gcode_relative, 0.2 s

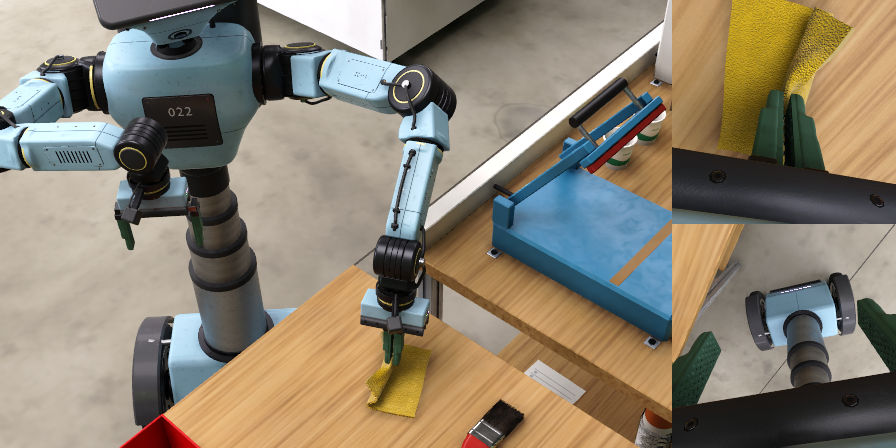R 422 -2 1110, 0 0 -100, 0 -100 0, 110. L 545 383 912, 20 -7 -98, -31 -95 0, 4. Camera 1630 345 2243, -73 -3 -68, 2 100 -6

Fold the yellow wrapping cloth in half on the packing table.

T2 G91 G1 X4.5 Y13.8 Z-13.5 A0.0 B0.0 C0.0 S0.0
